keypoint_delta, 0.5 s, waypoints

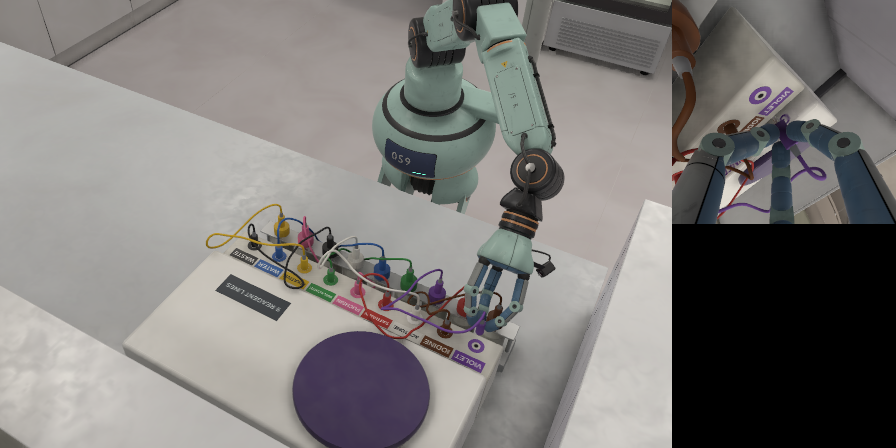R 245 850 645, -35 68 -65, -8 -71 -70, 10, tips 0 -14 147, 13 4 147, -12 3 149. Base. Camera 1027, 1 70 71, 100 -1 0

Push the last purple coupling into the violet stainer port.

R499523501499492493501507507t500500500i491500496m509499497
